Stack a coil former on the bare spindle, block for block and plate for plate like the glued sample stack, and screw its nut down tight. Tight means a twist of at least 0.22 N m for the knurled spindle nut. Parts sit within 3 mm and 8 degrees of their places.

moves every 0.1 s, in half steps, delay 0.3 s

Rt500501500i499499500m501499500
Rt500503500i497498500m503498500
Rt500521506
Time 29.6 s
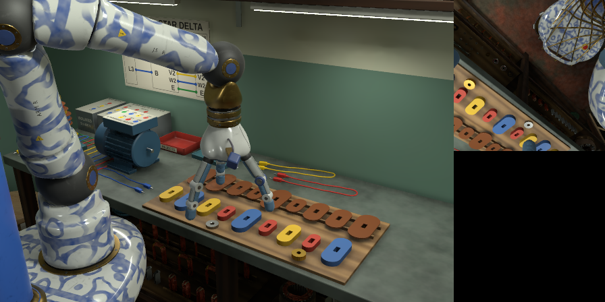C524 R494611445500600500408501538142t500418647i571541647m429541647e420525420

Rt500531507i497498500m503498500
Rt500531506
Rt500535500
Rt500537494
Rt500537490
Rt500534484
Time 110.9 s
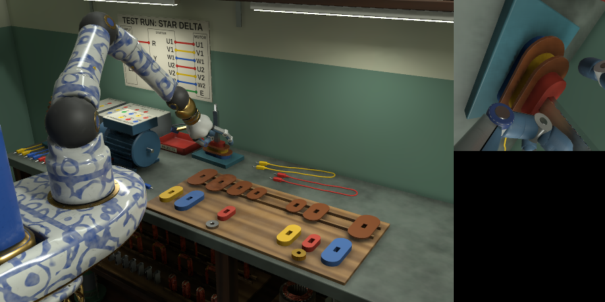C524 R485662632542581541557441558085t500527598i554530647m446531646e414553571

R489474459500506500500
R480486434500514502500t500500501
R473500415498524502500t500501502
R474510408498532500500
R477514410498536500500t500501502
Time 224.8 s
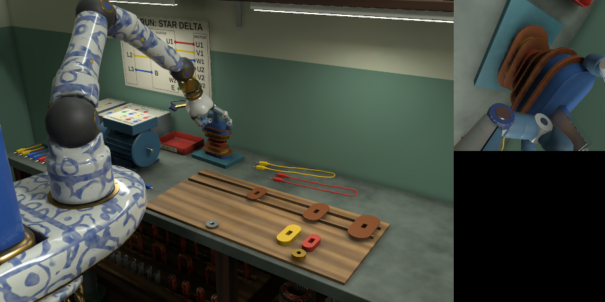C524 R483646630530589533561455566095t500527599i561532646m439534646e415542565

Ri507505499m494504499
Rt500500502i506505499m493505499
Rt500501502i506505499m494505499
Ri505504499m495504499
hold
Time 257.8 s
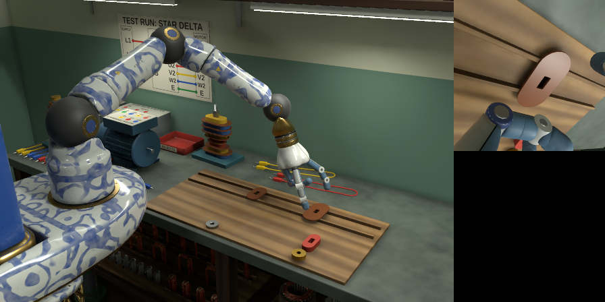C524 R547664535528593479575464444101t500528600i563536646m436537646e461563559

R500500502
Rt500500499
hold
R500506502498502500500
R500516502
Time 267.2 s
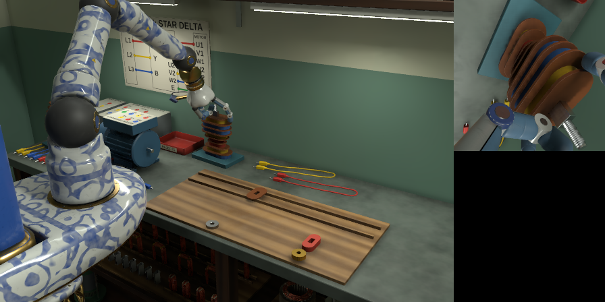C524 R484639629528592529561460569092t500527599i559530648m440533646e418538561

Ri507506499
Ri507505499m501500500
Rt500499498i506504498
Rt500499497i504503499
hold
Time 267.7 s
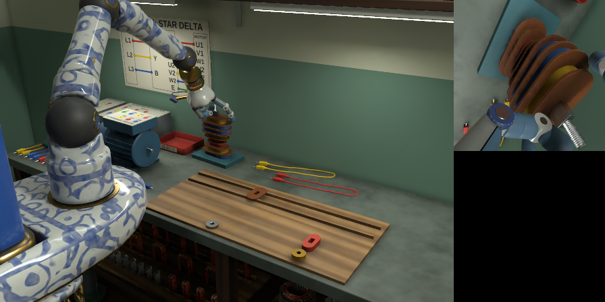C524 R484639629528592529561460569102t500528601i566537648m436536647e418538561

R500498500t500499498
R500490500
R498478498
R486468486t500500501
R476466467
R484476438502504502500
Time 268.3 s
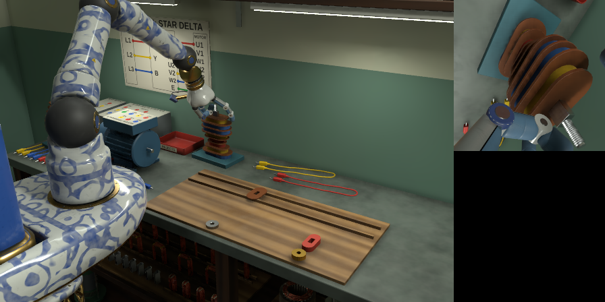C524 R484638629528592529561460569105t500527597i571541647m437536647e418537560

R501492413502506504500t500501501
R524504402503510506500t500501502
R540512398503512506500
R546516399505512507500
R548518399505514507500t500499498
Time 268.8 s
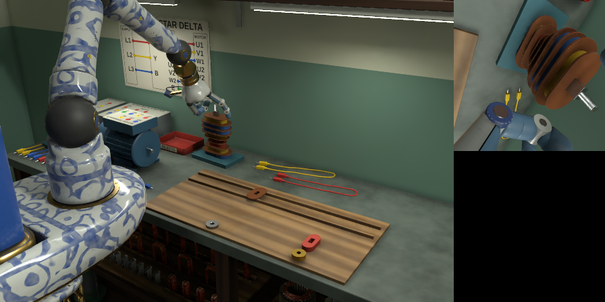C524 R481632617528591530562459567106t500527598i571541647m437536647e417527551

R548518401505514507500t500499497
R548518403507514507500e565486443
R550518401507514505500
R550518401507512505500
R548518399507512505500
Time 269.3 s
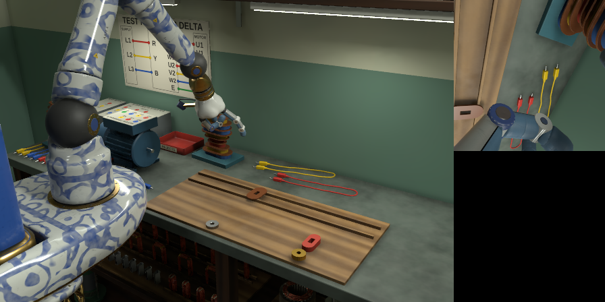C524 R494637588526591532573460555106t500527598i571541647m437536647e436518534

R550518401507514505500t500500501
R548518401507514505500
R548520401509514507500e549510437
R550518401509512505500t500501501
R550518401508512503500t500501502
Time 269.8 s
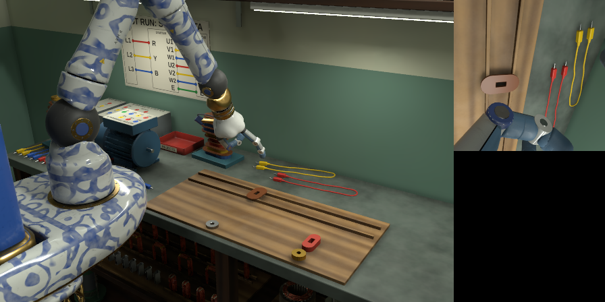C524 R506641564526590534580460544105t500527597i571541647m437536647e450518518

R550518401508514503500
R548518401509514505500
R550518401508514503500t500499498
R548518403508514503500t500499497
R548520403506512503500
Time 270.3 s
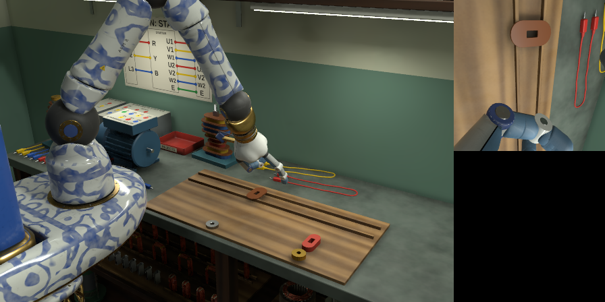C524 R519646538526588538586461531106t500528600i571541647m437536647e461521503

R547522405506512501500
R542528414506510501500
R535530429
R526534450500502500500t500500501
R516538470500502498500
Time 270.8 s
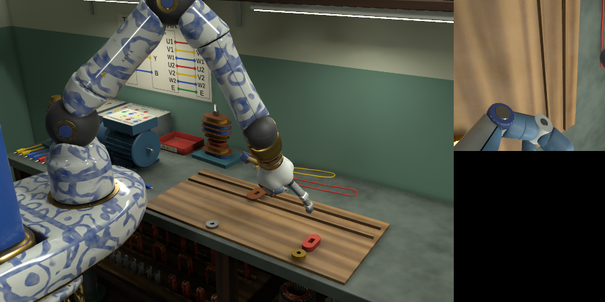C524 R533652509529586542591462517105t500527597i571541647m437536647e473531489

R506532485
R501522496t500501502
R500510500
Rt500501502
hold
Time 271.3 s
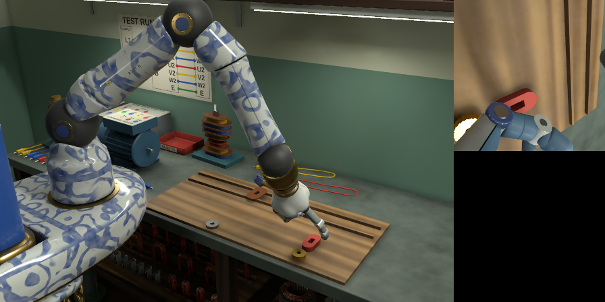C524 R538661500529586543591462515106t500527598i571541647m437536647e478537485

Rt500499498
Rt500496505m507497500
Rt500490519m510495502
R500500500t500488524m510495501
Rt500486523m509495500
Rt500484518
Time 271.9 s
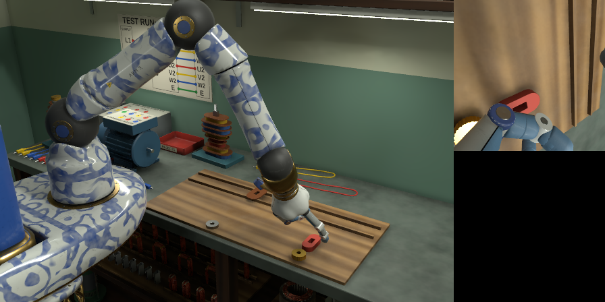C524 R538662500530586542591461515102t500526602i571541647m440534647e479538484

Rt500485514m505497499
Rt500489509
Rt500494505
Rt500497504m501499500
Rt500497505
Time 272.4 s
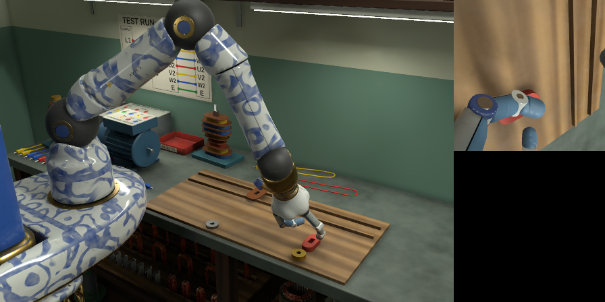C524 R538662500530586542591461515079t500503634i571541647m451528647e479538484

Rt500495507
Rt500493507
hold
R500500500
R508506497
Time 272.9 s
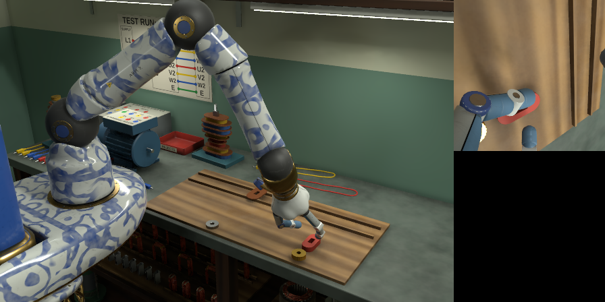C524 R538662500530586542591461515078t500496644i571541647m453527647e479538484

R513514494
R515524494
R515532494500502500500
R511528495
R507520495
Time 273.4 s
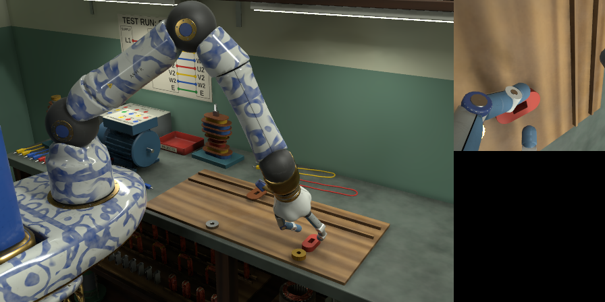C524 R540664499529586542591461515081t500492647i571541647m453527647e481541483

R503510496
hold
Rm498499500
Rm496499501
Rm506494501
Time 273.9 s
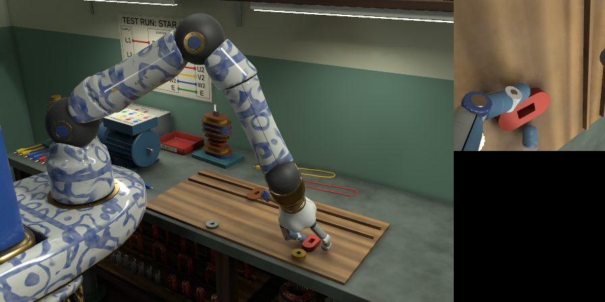C524 R542669498530586542591461514080t500492647i571541647m455527646e483545482

Rm511492501
hold
hold
Rm505495500
Rm505495500
Rm506495500
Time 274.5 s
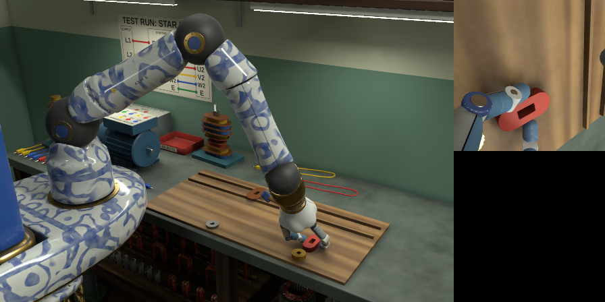C524 R542669498530586542591461514073t500492647i571541647m464522647e483545482

Rm506495500
R500500502t500501499m506495499
hold
Rt500503498m505495499
hold
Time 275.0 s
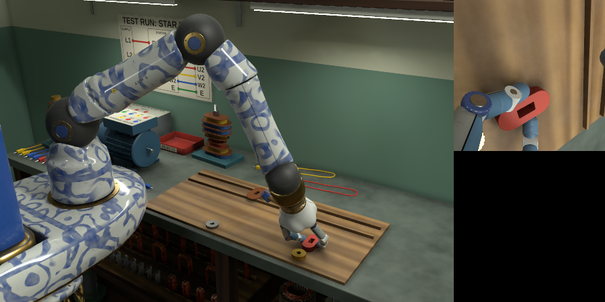C524 R542669498530586542591461514070t500491647i571541647m468520648e483545482

Rt500504498
R500498500t500505498
R500490500
R498478502t500504499
R494464517500498500500
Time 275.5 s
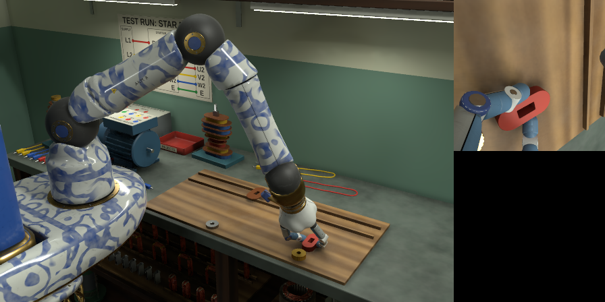C524 R542669498530586542591461514070t500492646i571541647m468519648e483545482

R486456536500496500500
R477456561500490500500
R470458580500482500500
R467462593500474502500
R466464597500468502500
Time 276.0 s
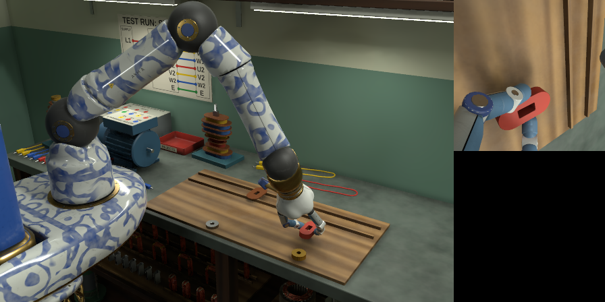C524 R540661503529586542591461516069t500493646i571541647m467519648e480540485

R464464599500464500500
R464464599502462500500
R464466597502462502500
R466466599500462502500e482488553
R466466599500462500500e482492553
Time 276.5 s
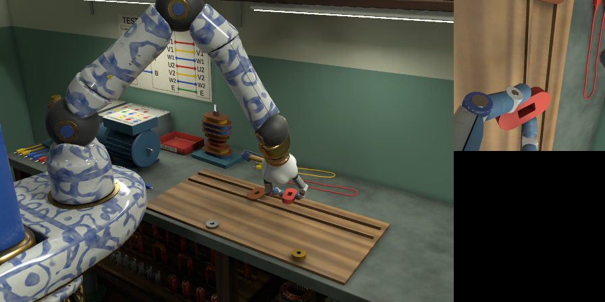C524 R530650531515586549582461543069t500493646i571541647m467519648e472530498

R464466601500462500500
R466466599500462500500
R466466599500464502500
R466466599502464502500
R464466599502464500500
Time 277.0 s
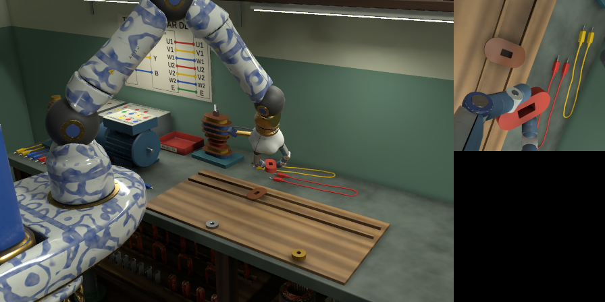C524 R520641558497586551562461568069t500493646i571541647m467519648e467528511

R464466599500462500500
R464466599500462500500
R466466599502464500500
R466466601502464502500
R464464601500462502500
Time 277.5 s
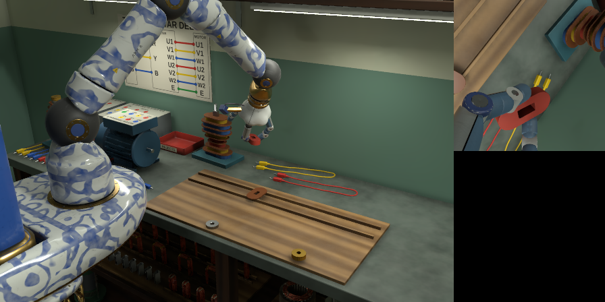C524 R511633581482586547539462584069t500493646i571541647m467519648e465529520

R464466601500464500500
R464466601502466500500
R466468597502470500500
R467470591502476500500
R472474580502484500500
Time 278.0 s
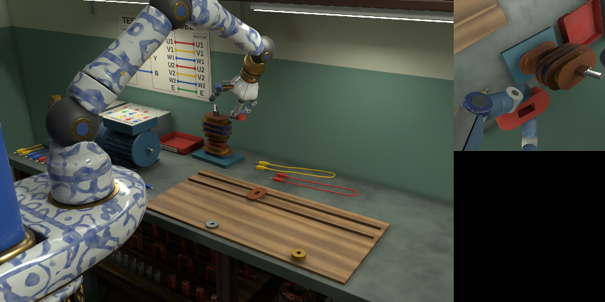C524 R501624608466586538509462592069t500493646i571541647m467519648e465536534

R478478563502492500500
R482482549
R486488534
R491492523
R497496510
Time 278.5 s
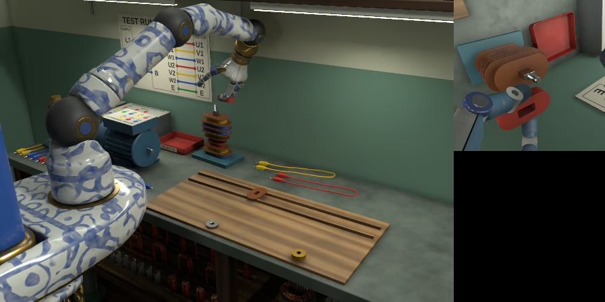C524 R493617629461586532493462592069t500493646i571541647m467519648e464549547

hold
hold
hold
R488504500504498498500
R475508497507498495500
R467510494509498495500
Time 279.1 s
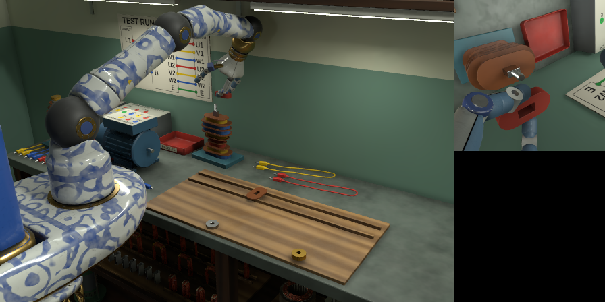C524 R492615633461586533494462592069t500493646i571541647m467519648e464552550

R469510494507498495500
R481514496
R494514499502500498500
R500514500
R502510500500500500500
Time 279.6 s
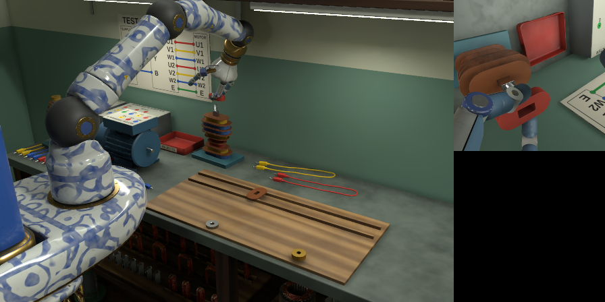C524 R485618632463585538491456589069t500493646i571541647m467519648e460543546

R500512500
R500512500
R500508500
hold
hold
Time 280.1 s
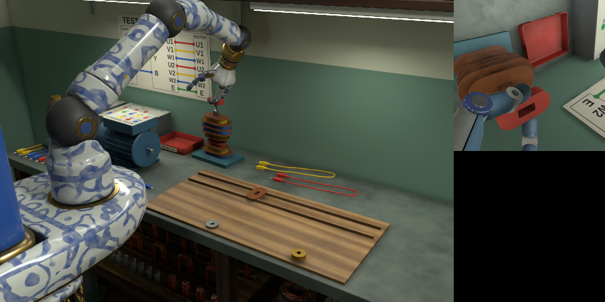C524 R485622632464585538490456589069t500493646i571541647m467519648e460544547

hold
R500508498e495502507
R500518498e497506508
R500526500
R500528500
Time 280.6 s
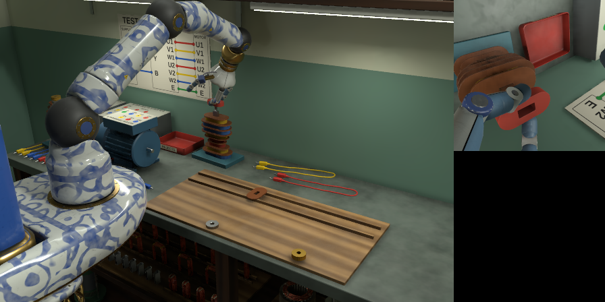C524 R485623632464585538490456589069t500493646i571541647m467519648e460544547

R500528500
R500526500
R500522500
R500516500
R500508500
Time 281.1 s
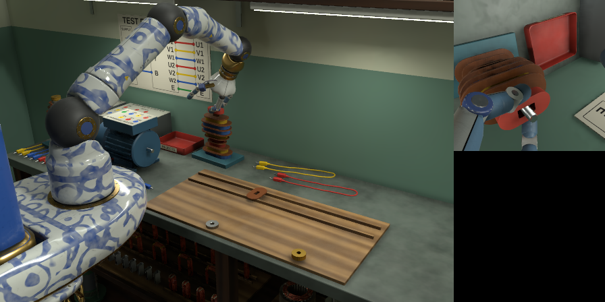C524 R485630632464585538490456589069t500493646i571541647m467519648e461546548

hold
hold
Rt500498500m490506500
Rt500496501m484509501
Rt500495501m484509501
Rt500495502m485508499
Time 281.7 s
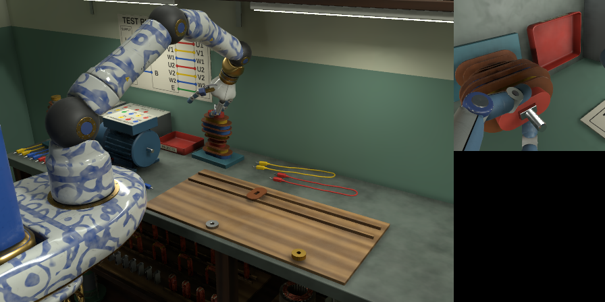C524 R485632632464585538490456589070t500493646i571541647m466520648e461548549

Rt500495502m497502499
Rm502499499
Rt500496503m505497500
hold
Rt500497503
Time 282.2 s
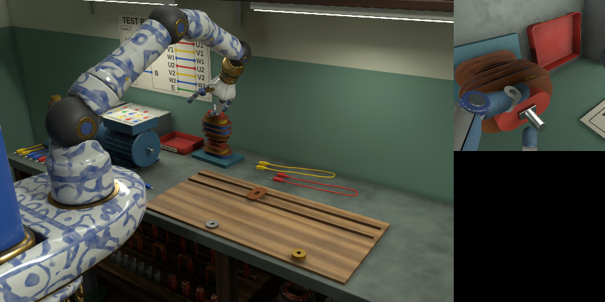C524 R485632632464585538490456589084t500492646i571541647m450529648e461548549

Rt500497503
Rt500497502
R500504500
R500502500t500496500
R498496498t500495499
R497486492t500495499
R506472483500498500500t500498499
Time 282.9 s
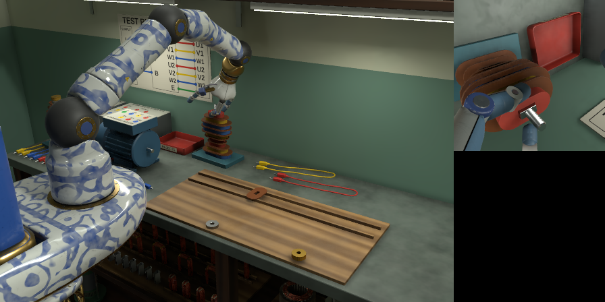C524 R485632632464585538490456589080t500493647i571541647m454527648e461547549

R521464471500496498500t500502500m500500499
R538478451499490496500t500503501m499500499
R547498428499484494500m499500499
R548518415501480492500t500502500m499500499
R543528412503476490500
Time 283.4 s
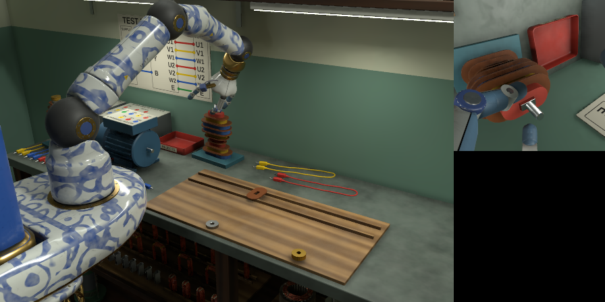C524 R488626627464586537488456589082t500489646i571541647m454527648e462543545

R541536410503474490500
R541540410501476490500
R539542410501476490500
R539542410503474490500
R539542410503474490500
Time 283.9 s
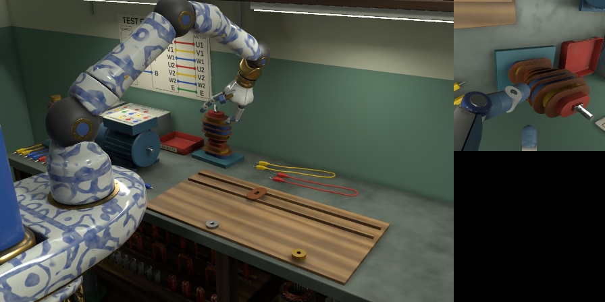C524 R500633604464588532467456584081t500492647i571541647m453527647e469541535

R537542411503476490500
R537542411505476491500
R539542410505474491500e526514466
R539544412505476491500
R534546419505478491500
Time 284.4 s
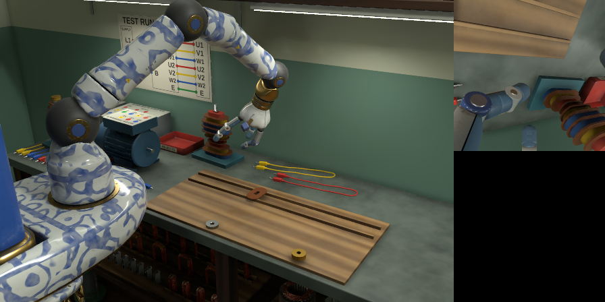C524 R509643583466590527447458573081t500492647i571541647m453527647e474542527

R529546428505482493500
R525546440503486496500
R519546459
R509542479500498498500
R505530491
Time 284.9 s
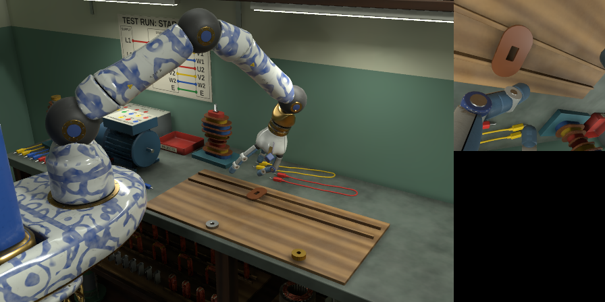C524 R519657559467591525429458557081t500492647i571541647m453527647e484549515

R502520498
R500510500
hold
hold
Rt500511494i500500499m493504500
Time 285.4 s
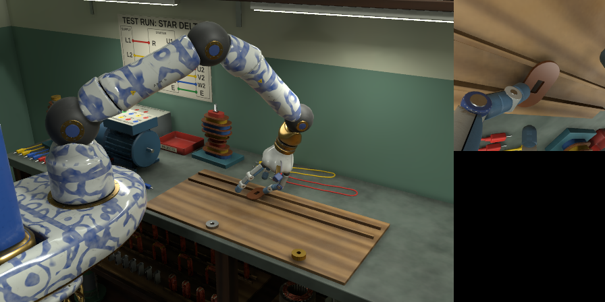C524 R521665555467591525427459555081t500492647i571541647m453527647e486554514

Rt500525482i498499500
Rt500525480
Rt500522478i496498501
Rt500515478
Rt500510483i496498500
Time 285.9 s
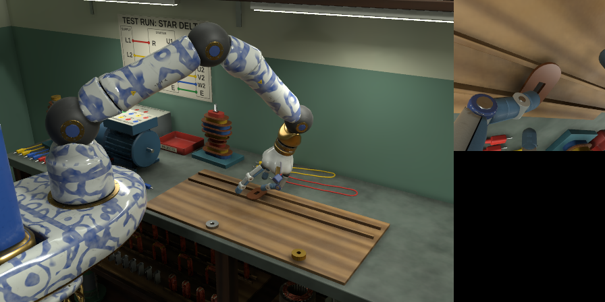C524 R521665555467591525427459555084t500509636i570540647m448530647e486554514

Rt500504486i496498500
Rt500500494i496498500
Ri495497500
Rt500499497i495497500
Rt500500496i495497500
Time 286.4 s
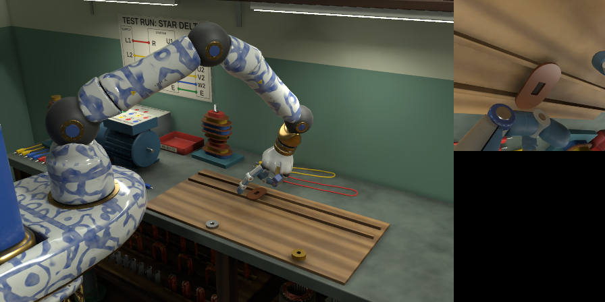C524 R521665555467591525427459555094t500529608i564537647m447531647e486554514

Rt500500496i495497500
R500502500t500500497i495497499
R500508500i496497499
R502516500
R504526499t500499497
